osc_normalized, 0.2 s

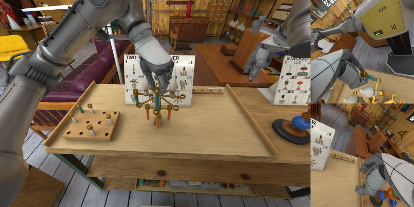R 562 -341 1112, 0 0 -100, 91 -42 0, 46, tips 13 19 134, 25 82 135, 7 82 135, -11 44 71. L 450 9 1108, 10 -10 -99, 71 71 0, 8, tips 16 -34 134, 17 -67 135, 7 -48 68, -11 -47 60. Base. Camera 138 2 1332, 74 3 -67, 4 -100 0

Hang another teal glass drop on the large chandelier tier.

[0.000, 0.000, 0.000, 0.000, 0.000, 0.000, 0.11, 0.000, 0.000, 0.000, 0.000, 0.000, 0.000, 0.000, 0.000, 0.000, 0.000, 0.000, 0.000, -0.002, 0.008, -0.039, 0.000, 0.000, 0.000, 1.00, 0.000, 0.000, 0.000, 0.000, 0.000, 0.000, 0.000, 0.000, 0.000, 0.000, 0.000, 0.000, 0.000, 0.000, 0.000]
